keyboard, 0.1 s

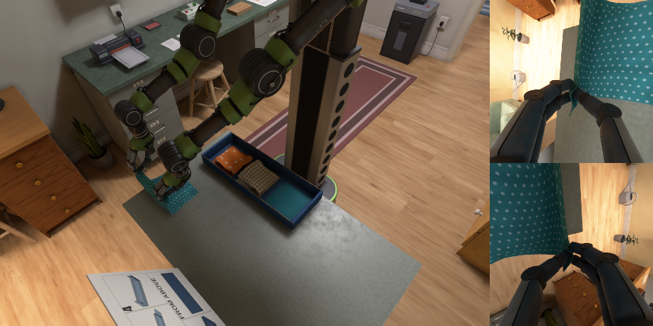R -465 844 696, -35 82 -45, -60 -56 -57, 0, tips 0 -7 147, 12 5 147, -12 4 148. L -345 845 572, -61 78 -14, 59 56 58, 0, tips 0 6 146, 12 -5 148, -12 -5 147. Base. Camera 950, -5 77 64, 100 7 0

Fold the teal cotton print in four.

-
